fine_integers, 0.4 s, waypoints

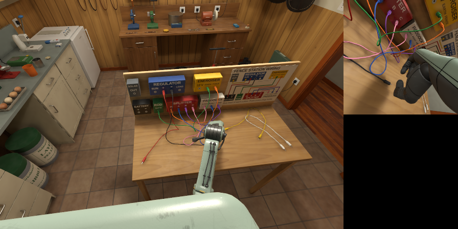R 353 538 98, 34 -5 -94, 25 97 4, 11, tips 22 35 129, 23 77 131, 8 53 90, -13 48 79. Base. Head 83 48. Camera 40 78 847, 8 66 -74, 99 -12 0
35253,53820,9827,3674,27628,-33,1096,2192,3511,12865,2345,7745,13071,800,5288,8977,-1341,4816,7939,0,0,0,14516,8385

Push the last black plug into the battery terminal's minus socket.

37478,54030,4732,1134,26705,-139,1072,2197,3492,12867,2347,7787,13061,799,5289,8988,-1343,4870,7901,-1,1,0,14513,8385
